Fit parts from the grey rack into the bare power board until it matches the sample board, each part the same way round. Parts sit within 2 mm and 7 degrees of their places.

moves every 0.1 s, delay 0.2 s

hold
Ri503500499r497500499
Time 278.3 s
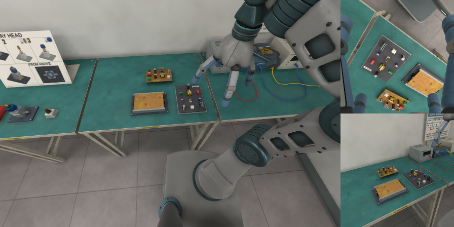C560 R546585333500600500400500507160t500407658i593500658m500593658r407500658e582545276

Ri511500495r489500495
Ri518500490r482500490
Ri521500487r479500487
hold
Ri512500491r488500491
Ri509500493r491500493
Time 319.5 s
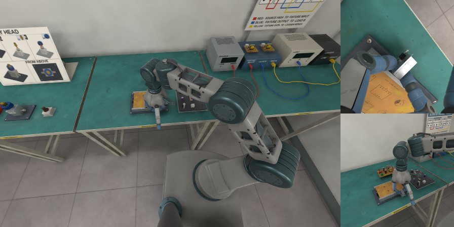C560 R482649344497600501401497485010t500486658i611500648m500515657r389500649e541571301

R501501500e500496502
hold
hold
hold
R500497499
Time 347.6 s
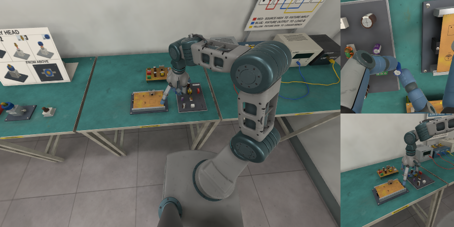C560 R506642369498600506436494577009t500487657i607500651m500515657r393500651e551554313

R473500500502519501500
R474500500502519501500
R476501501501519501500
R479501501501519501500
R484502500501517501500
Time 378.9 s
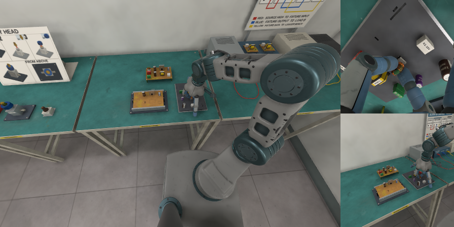C560 R532649367498597522400500491006t500488658i614500647m500513658r386500646e565547301

R500495500i502500498
R500489500i504500497
R500482500i503500498
R500477500i499500500
R498475500500503500500i500500499
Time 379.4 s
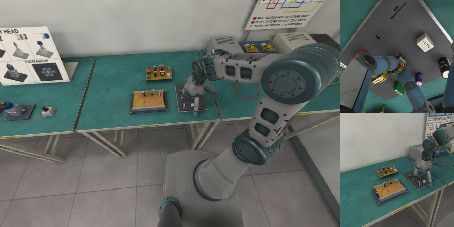C560 R532646367498597522400500491006t500488658i615500645m500513658r389500648e566547299

R495476500500505500500i499500500
R490481501500508500500i497500502
R486487501500511500500
R481493501500514500500
R477498501500517500500
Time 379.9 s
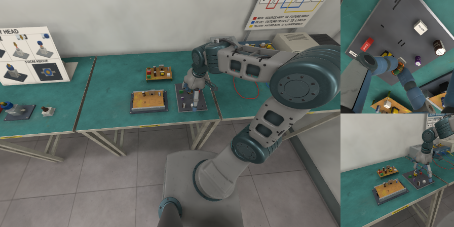C560 R529635367500597523400500500006t500488658i613500646m500513658r389500648e566546297

R473500501500518500500
R469500502500518500500
R467500502500517500500
R465501501500517500500
R463501501501518500500
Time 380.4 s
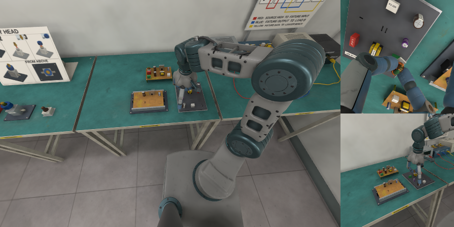C560 R515634367507597522405500531006t500488658i612500648m500513658r389500648e555547304

R462500502501518500500
R461500502500518500500
R460500502500518500500
R459500502500517500500
R459500502500517500500e459522513
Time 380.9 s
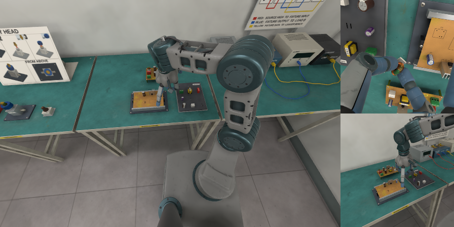C560 R496634368513597518420499560006t500488658i612500648m500513658r389500648e536551313

R461500502501518500500
R462501502501518500500
R462500502500517500500
R465501502500517500500
R468501501501518500500
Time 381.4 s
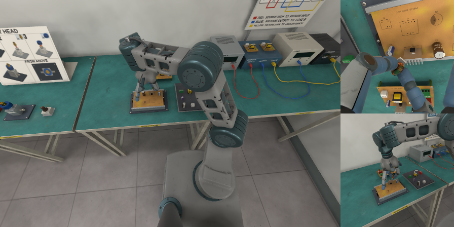C560 R475633369518597513444499583006t500488658i612500648m500513658r389500648e513559319

R469501502501518500500
R472500502501517500500
R475501502501517500500
R480502500500515500500m500492496
R484505500500513499500e472505501
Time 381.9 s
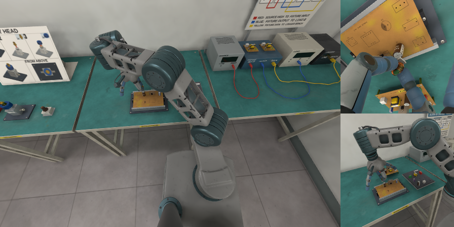C560 R459633370521597507474499596006t500488658i612500648m500513658r389500648e490564322

R489507501501510500500
R493510501501506500500
R498513501
R499514500
R500513500
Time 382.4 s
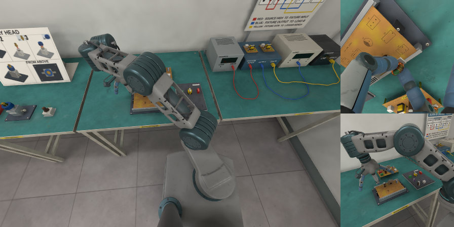C560 R452639370523597503492499600006t500488658i612500648m500513658r389500648e482570323

R500512500
R500508500
R501505501
hold
R500501500
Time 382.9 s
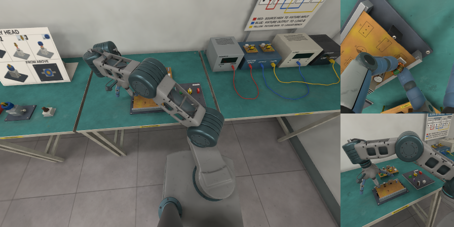C560 R452645370523597503492499600006t500488658i612500648m500513658r389500648e484575325

hold
R500500500500501500500
R500500500
hold
hold
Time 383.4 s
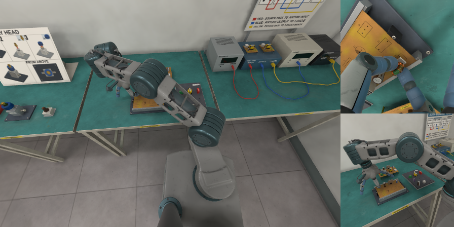C560 R452645370523597503493499600006t500488658i612500648m500513658r389500648e484576325

hold
hold
R501500499499500501500
hold
R501501500
hold
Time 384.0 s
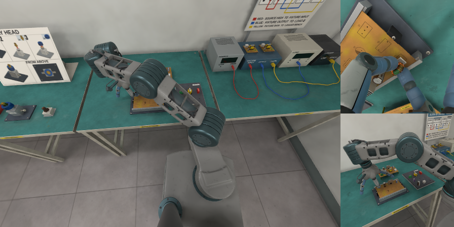C560 R452645370522598502493499600006t500488658i612500648m500513658r389500648e485576326

R500501500
R500501500
hold
hold
R500501500
